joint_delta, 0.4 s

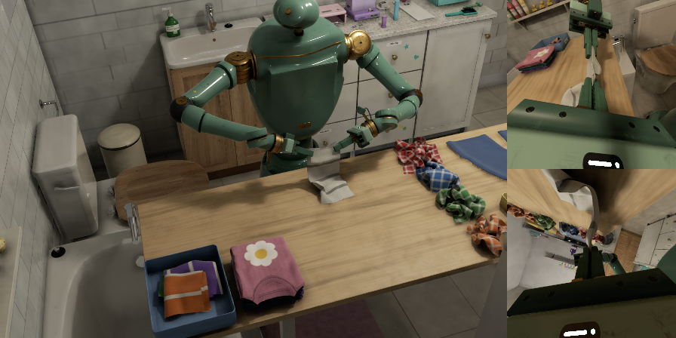R joints 96 59 -98 115 142 -37 94, 476 -95 131, 8 87 -48, -85 -20 -49, 3. L joints 48 38 -46 113 112 -53 -59, 472 11 125, 10 -96 -28, -89 4 -45, 3. Torso joints 238. Base. Camera 1886 -603 1243, -77 17 -62, 26 96 -7

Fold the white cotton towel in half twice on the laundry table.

R468475578424598426565501 L564476502427600462561501 B500500500
